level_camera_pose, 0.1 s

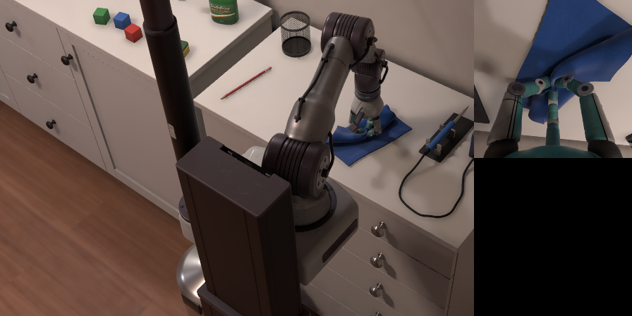R 164 1423 1336, 0 100 0, -55 0 84, 4, tips 0 -9 120, 7 4 120, -8 4 120. Camera 1443, -8 74 67, 99 11 0
R541856584500600500445500584004t500500500i500500500m500500500

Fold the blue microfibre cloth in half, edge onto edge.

R542856583500600500445500584012t500516490i479488482m521488483
